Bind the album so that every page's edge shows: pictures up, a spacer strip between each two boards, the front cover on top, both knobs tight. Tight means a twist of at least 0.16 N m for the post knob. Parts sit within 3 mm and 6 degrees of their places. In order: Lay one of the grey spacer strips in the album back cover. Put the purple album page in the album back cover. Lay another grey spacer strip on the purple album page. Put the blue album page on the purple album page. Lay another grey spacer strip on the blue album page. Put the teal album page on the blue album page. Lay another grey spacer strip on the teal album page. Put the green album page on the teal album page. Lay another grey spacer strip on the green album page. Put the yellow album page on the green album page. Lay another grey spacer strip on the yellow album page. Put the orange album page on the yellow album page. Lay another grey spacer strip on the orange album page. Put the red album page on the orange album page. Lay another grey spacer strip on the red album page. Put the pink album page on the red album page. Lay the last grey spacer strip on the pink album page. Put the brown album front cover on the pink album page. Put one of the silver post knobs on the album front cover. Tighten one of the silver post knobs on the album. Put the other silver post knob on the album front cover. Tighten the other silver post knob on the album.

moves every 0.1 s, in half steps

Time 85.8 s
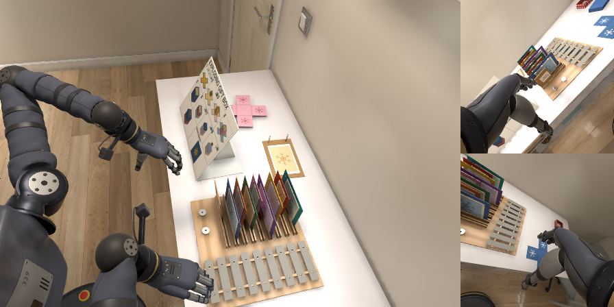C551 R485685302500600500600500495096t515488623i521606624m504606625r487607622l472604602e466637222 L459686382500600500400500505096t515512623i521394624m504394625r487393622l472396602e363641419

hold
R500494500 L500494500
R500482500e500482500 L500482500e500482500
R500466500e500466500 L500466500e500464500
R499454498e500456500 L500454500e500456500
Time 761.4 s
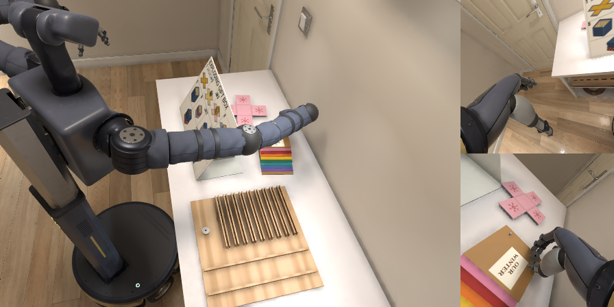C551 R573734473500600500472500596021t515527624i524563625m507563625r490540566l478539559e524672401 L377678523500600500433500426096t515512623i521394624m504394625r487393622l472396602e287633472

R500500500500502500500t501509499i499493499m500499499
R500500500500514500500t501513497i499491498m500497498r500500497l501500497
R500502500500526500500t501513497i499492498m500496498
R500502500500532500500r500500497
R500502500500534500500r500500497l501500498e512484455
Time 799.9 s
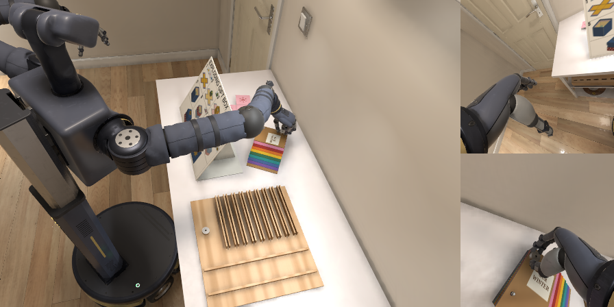C551 R573735473500600500599500488016t515530624i525559625m506562625r490543556l478541551e524656405 L377678523500600500433500426096t515512623i521394624m504394625r487393622l472396602e287634472

R499498498500478500500e507490481
R499498498500474500500
R500498500500472500500
R501498502500472500500
R501498502500472500500t502523491i496487495m500490495
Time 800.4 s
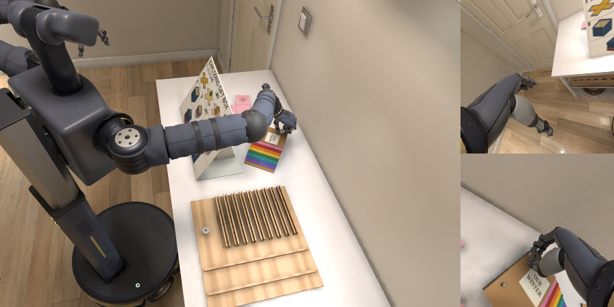C551 R573735473500600500599500511015t521530624i525560625m506560624r490543556l478541551e526654399 L377678523500600500433500426096t515512623i521394624m504394625r487393622l472396602e287633472

R500498500500472500500
R500498500500472500500t499523492
R500498500500474500500e503494480
R499498498500474500500t497523492m500491496 Le500504500
R499498498500484500500
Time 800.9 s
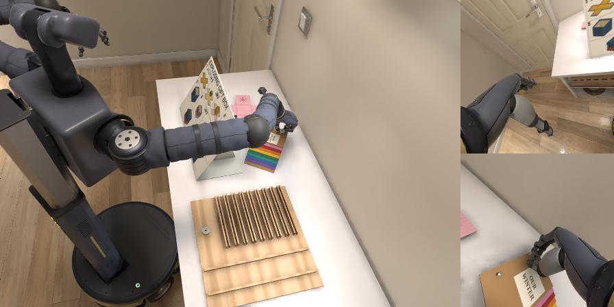C551 R573735473500600499593500536015t522530624i523560625m506560624r490543556l478541551e527653393 L377678523500600500433500426096t515512623i521394624m504394625r487393622l472396602e287634472

Rt495523492i499487496
hold
Rt494523491
Rt495517494i498491496m500494497
Rt498506499i499497499m500498499
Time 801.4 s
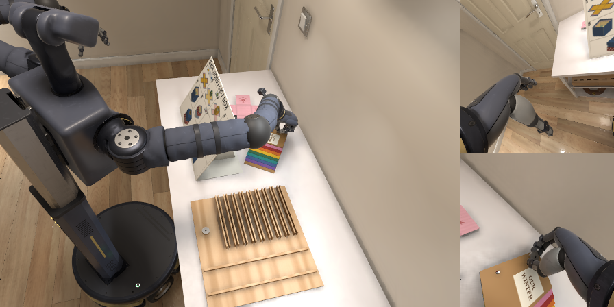C551 R573735473500600500593500538015t521530624i523560625m506560624r490543556l478541551e528653393 L377678523500600500433500426096t515512623i521394624m504394625r487393622l472396602e287633472

Rt501499500i500501500m500501500
Rt500498500i500502500m500502500
Rt500497500i500503500m500503500
Rt500496500i500504500m500504500
Rt496491500i500511500m500510501r500499502l500499502
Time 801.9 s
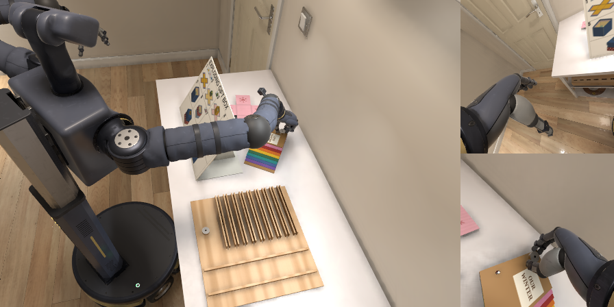C551 R573735473500600500593500538025t522525624i524565626m506564624r490543556l478541551e528653393 L377678523500600500433500426096t515512623i521394624m504394625r487393622l472396602e287633472

Rt495494500r500498506l500498505
Rt495496500m501507501r500499504l500499504
Rt496500500
R500500500500496500500r500500502l500500502
R500498500500484500500
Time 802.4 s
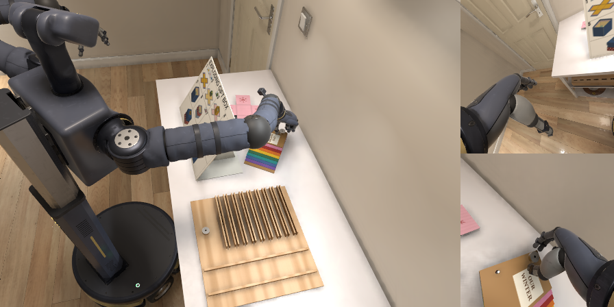C551 R573734473500600499591500540038t515520624i523573625m507573625r490541562l478540557e528653393 L377678523500600500433500426096t515512623i521394624m504394625r487393622l472396602e287633472

R498498501500472500500r500500502
R500498500500466500500r500500502l501500502
R501500498502468499500r500500502
R502500499502480499500r500500502
R500500500l500499501
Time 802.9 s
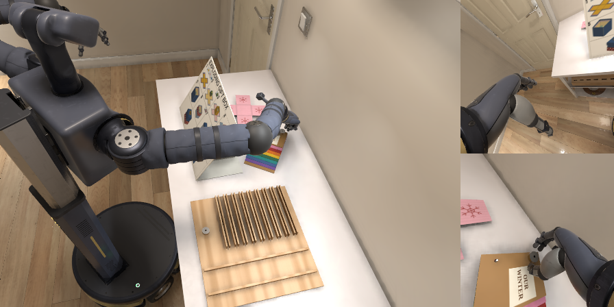C551 R574734473501600500579499561038t515521624i523573625m507573625r490541565l479540559e528654388 L377678523500600500433500426096t515512623i521394624m504394625r487393622l472396602e287633472

Rr500499501
Rr500499501
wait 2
R498502499t500504500i500495500m500495500
R496504499
Rt500504500i500495500m500495500
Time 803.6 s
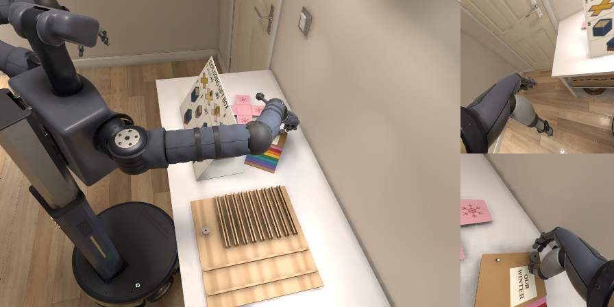C551 R573735473501600500579499561031t515523624i523570626m507569625r490540566l478539560e528654388 L377678523500600500433500426096t515512623i521394624m504394625r487393622l472396602e287633472

Rt500504500i500495500m500495500
R499500498i500495500m500495500
Rt500503500i500495500m500495500
Rt500504500i500494500m500495500
Ri500499500m500499500
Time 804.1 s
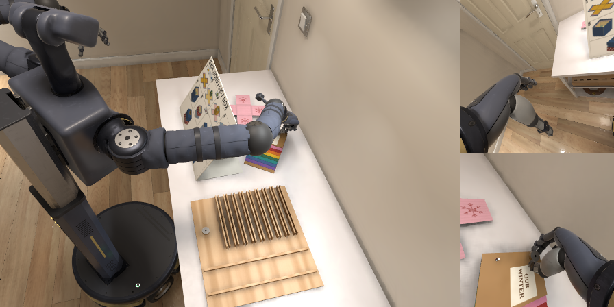C551 R573735473501600500579499561021t516528624i524564626m507563626r490540566l478539560e528654388 L377678523500600500433500426096t515512623i521394624m504394625r487393622l472396602e287633472

R498500501499500502500t499500500i500498499m500498499
Rt501514496i499492497m499492496r500500499l500501499
Rt503527490i498484494m499485493r500500497l501500497
Rt504536483i497480492m499482491l501501497
Rt504535484r500500497
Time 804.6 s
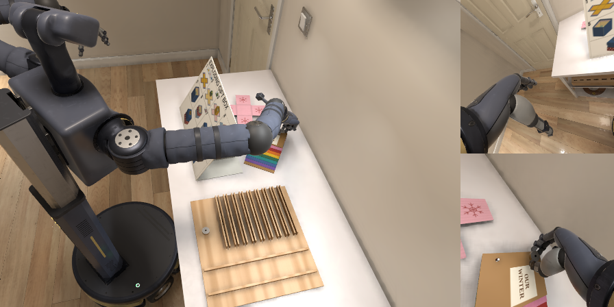C551 R573735473500600500579500561016t515530624i525561625m506561625r490540563l479539557e528654388 L377678523500600500433500426096t515512623i521394624m504394625r487393622l472396602e287633472

Rm499483492r500500497l501500498
R500502500t505534484l500500498
R500506500i495482493r500500497l500500498
R500510500
R500512500r500501497l500501498
R502516499
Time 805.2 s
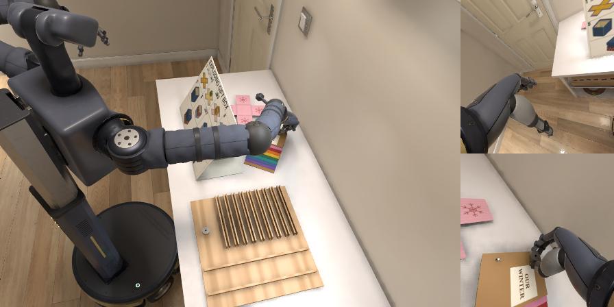C551 R573735473500600500579500561016t515531624i523562625m507561625r490540559l479540554e528655388 L377678523500600500433500426096t515512623i521394624m504394625r487393622l472396602e287633472

R502518499
Rr500501498l500501498
hold
hold
R499520498498510501500r499501499
R499522498498520501500
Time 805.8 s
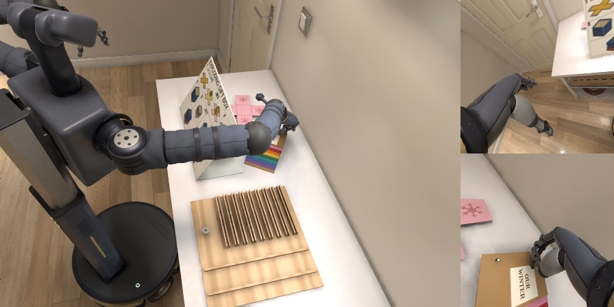C551 R573735473500600501581499559016t515530624i523562625m507560624r490542556l478542551e528655389 L377678522500600500433500426096t515512623i521394624m504394625r487393622l472396602e287633472

R499522498498516501500
hold
R501522498498502501500
Rt508535484r500501500
hold
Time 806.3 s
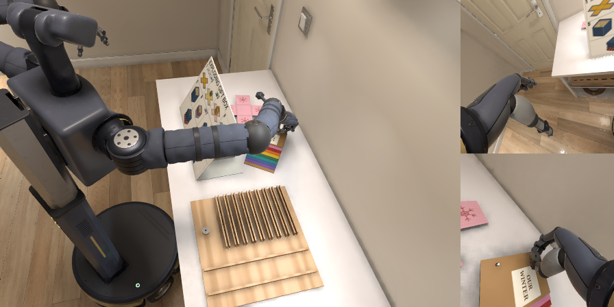C551 R573735473501600501585499552016t513530624i523561625m507560624r490543556l478542551e528655389 L376678522500600500433500426096t515512623i521394624m504394625r487393622l472396602e287633472

hold
R499522498499512502500
R500522500499522502500e496500520
R500522500498516501500 Le500500500
Rt507535485
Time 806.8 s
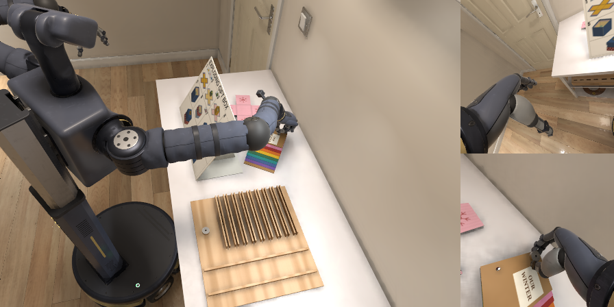C551 R573735473501600501590499544016t512530623i523561625m507561625r490543556l478542551e528654392 L376678523500600500433500426096t515512623i521394624m504394625r487393622l472396602e287634472

hold
hold
hold
hold
R499522498498512501500
R499522498499522502500
